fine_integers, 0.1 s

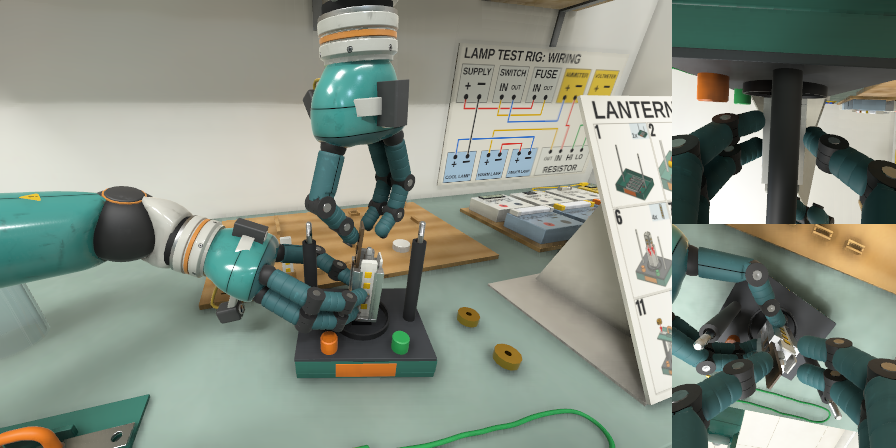R 432 -121 961, 3 -8 -100, 37 -92 9, 17, tips 0 -17 143, 12 18 144, -12 17 144. L 425 -105 890, -25 -91 -34, 96 -27 0, 26, tips 0 22 145, 12 -21 146, -12 -21 147. Base. Head -16 24. Camera 197 -25 1076, 88 -25 -41, -27 -96 0
43160,-12095,96075,30010,5825,261,1723,0,-1682,14282,1151,1793,14446,-1151,1710,14410,42474,-10460,89018,16897,12789,-11891,2605,0,2189,14529,1151,-2141,14623,-1152,-2111,14664,0,0,0,-2780,4185

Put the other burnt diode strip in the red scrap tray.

43063,-11927,96082,30011,5838,258,1478,0,-1438,14207,1152,1814,14463,-1151,1772,14446,42537,-10327,88880,16896,12817,-11882,1150,0,980,14148,1151,-1198,14347,-1152,-1045,14348,3,0,0,-2768,4185
